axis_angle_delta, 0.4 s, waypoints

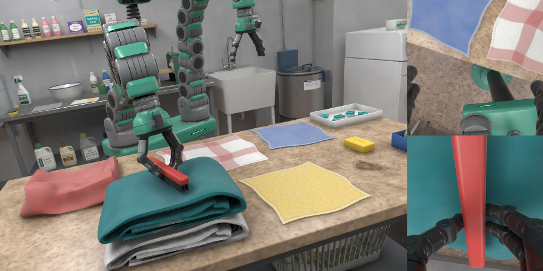R 779 -458 167, 23 -2 -97, 8 100 0, 18, tips 0 -19 145, 12 17 146, -12 17 146. L 505 172 347, 0 0 -100, -16 -99 0, 126, tips 0 75 145, 12 -74 147, -12 -74 147. Camera 1372 -803 474, -74 59 -33, 65 75 -12

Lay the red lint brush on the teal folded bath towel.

right position: 0.1 0.0 -0.1; rotation: -0.62 0.63 0.48 0.1; gripper: 1.7; thumb: 0.0 -0.1 0.0; index: 0.0 0.1 0.0; middle: 0.0 0.1 0.0
left position: 0.0 0.0 0.0
